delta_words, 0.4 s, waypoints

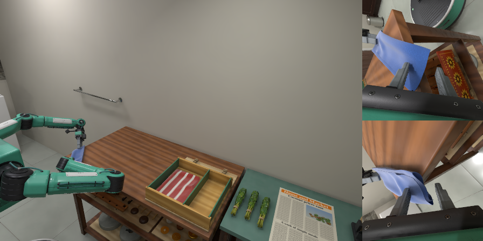R -688 919 1161, -19 68 71, 18 73 -66, 50. L -755 918 1411, 19 68 -70, -17 73 66, 54. Base. Camera 912, 2 41 91, 100 -5 0

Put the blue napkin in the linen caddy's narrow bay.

R left 1 up 4 away 5 tipaway 5 tipleft 1 close 13 L right 2 up 3 near 6 tipnear 5 tipright 1 close 17 B500501500
